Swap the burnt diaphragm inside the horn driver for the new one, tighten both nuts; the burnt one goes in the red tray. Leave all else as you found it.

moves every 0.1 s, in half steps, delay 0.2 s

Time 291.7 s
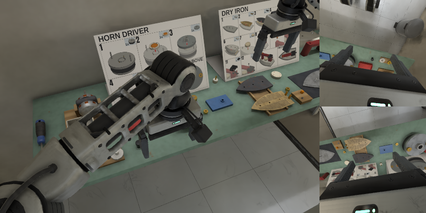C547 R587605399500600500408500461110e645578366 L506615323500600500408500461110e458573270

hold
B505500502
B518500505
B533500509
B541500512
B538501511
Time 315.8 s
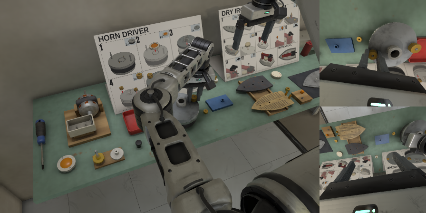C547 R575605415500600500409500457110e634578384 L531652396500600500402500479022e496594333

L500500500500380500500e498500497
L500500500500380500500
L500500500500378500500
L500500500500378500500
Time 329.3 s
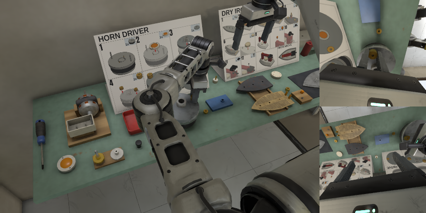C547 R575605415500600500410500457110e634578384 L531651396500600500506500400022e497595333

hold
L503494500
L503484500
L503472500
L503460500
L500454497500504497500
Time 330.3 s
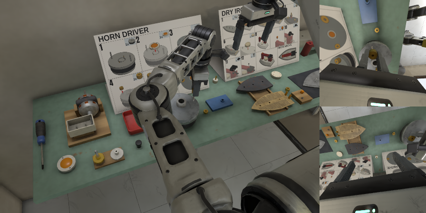C547 R575605415500600500409500457110e634578384 L531641395501600500497500400022e494591332

L458502434498602501500e431500455
L460500437498604501500
L463498438498604501500
L463500441498602501500
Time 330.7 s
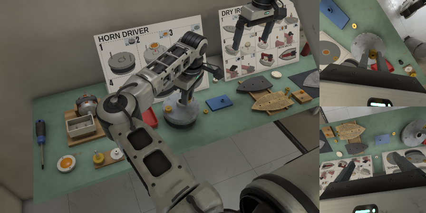C547 R575605415500600500409500457110e634579384 L522640381500600501436501423022e478590324

L464502442497602500500
L465508444497602500500e455498451
L469524449500602500500
L473540458500602500500
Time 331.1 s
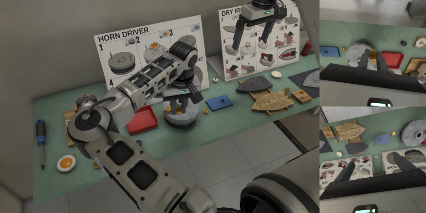C547 R575605415500600500410500457110e634579384 L514639369500600500401500489022e467591314

L482562473500604500500
L493576488500600500500
L499584496500586500500
L500584500500566500500e504526499
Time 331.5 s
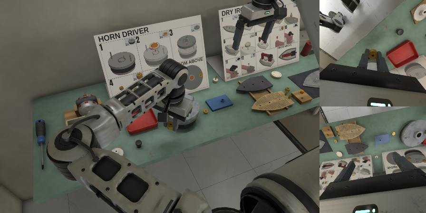C547 R575605415500600500410500457110e634579384 L508648360500600500420500560022e460594305

L500570500501538502500e506522501
L500550500501514502500
L500528500
L500510503502500499518
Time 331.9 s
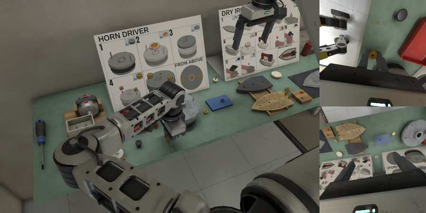C547 R575605415500600500410500457110e634579384 L508665359500600500458500591022e461600305

hold
hold
hold
hold
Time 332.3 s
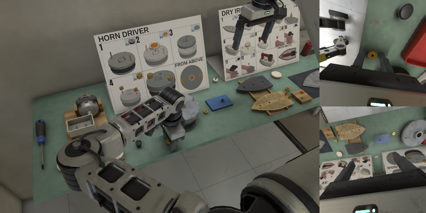C547 R575605415500600500410500457110e634579384 L508669359500600500459500591040e462602305

hold
L500470500498502501500
L500442500498510501505
L500426500500546500500
L500428500500584500496
L499432506500602500500
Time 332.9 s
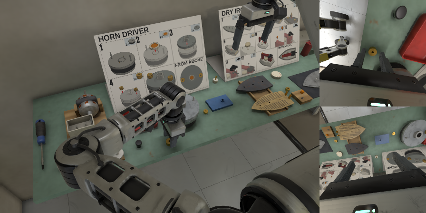C547 R575605415500600500409500457110e634579384 L508663359500600500462500593045e461600305

L500440513500606500500e502462509
L501452524500606500500e506464515
L499464536500606500500
L499476546500606500500
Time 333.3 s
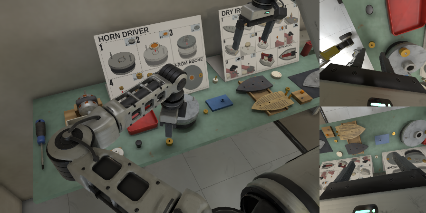C547 R575605415500600500410500457110e634579384 L508648360500600500529500596041e461592306

L497484552500606500500
L497494560500606500500
L498500564500602500500e535496536
L497508560500580500500e535494536
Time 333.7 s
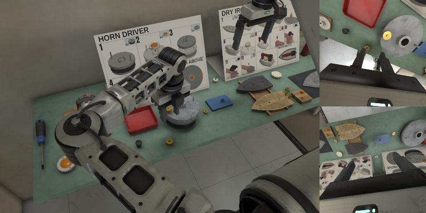C547 R575605415500600500410500457110e633579384 L508642369500600500588500547041e465589312

L496514548503554500500
L496512528503528500500
hold
hold
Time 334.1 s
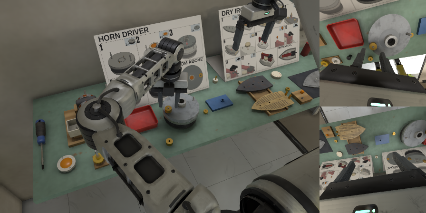C547 R575605415500600500409500458110e633580384 L507644382500600499599500490041e472588319

L500502500500500500500
hold
hold
L503518500500512500495
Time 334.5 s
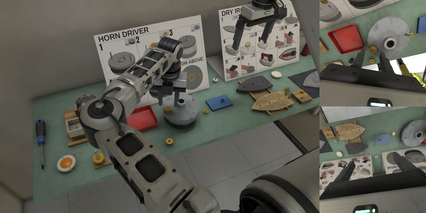C547 R575605415500600500410500457110e633579384 L507644383500600500599500486041e473589320

L503536500500522500500e504510502
L501540502500520500500
L500532500500512500500
L500524497500506500500
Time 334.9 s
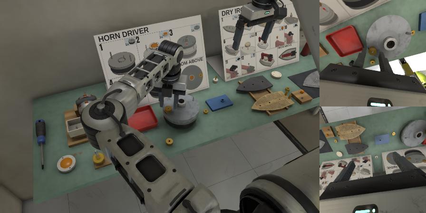C547 R575605415500600500410500457110e634579384 L507648383500600500597500478036e473590320

L500508500
L500502500
hold
L500500500500500500475
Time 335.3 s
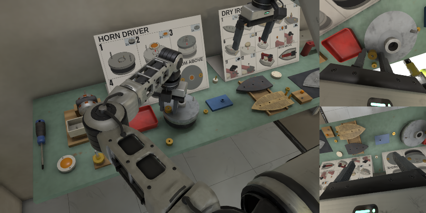C547 R575605415500600500409500458110e634578384 L507652383500600500596500472036e473592320

hold
hold
hold
hold
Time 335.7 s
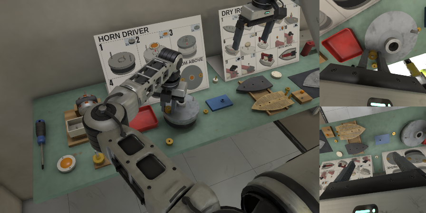C547 R575605415500600500409500457110e634578384 L507653383500600500596500472024e473592320

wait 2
L500500500500450500500
L500500500500402500500
L500500500500382500500e500502500
L502500499500380500500
L502500499500380500500
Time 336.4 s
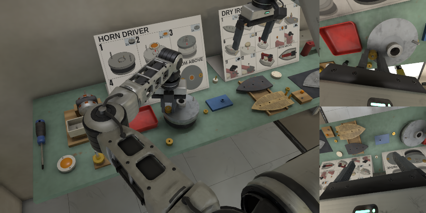C547 R575605415500600500410500457110e634578384 L507653383500600500600500496024e473593320

L502500499500380500500e500502500
L502500499500380500500
L503500500500380500500
L503500500500380500500e500502500
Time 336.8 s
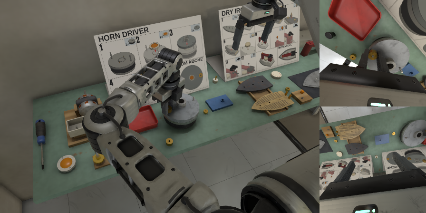C547 R575605415500600500410500457110e634578384 L507653383500600500558500581024e473593320

L503500500500380500500
L503500500500380500500
L503500500500380500500e501498502
L503500500500380500500
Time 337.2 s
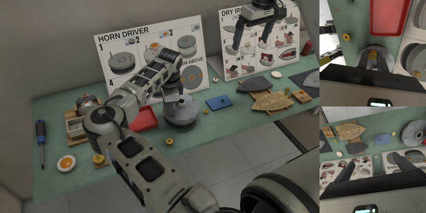C547 R575605414500600500410500457110e634579384 L507653383500600500474500597024e473594319

L501500502500380500500
L501500502500380500500
L501500502500380500500e502500503
L501500502500380500500
